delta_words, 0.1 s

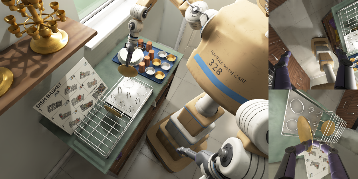R -37 737 638, -21 86 -46, -19 -49 -85, 0, tips 0 -9 144, 0 4 143. L 188 510 30, 0 100 0, -55 0 84, 126, tips 0 75 146, 0 -74 147. Base. Camera 1848, 1 85 53, 100 -1 0

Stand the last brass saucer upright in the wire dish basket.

R left 14 up 4 near 51 tipnear 2 cw 5t500524485i500471480 L right 0 tipaway 0 B500500500
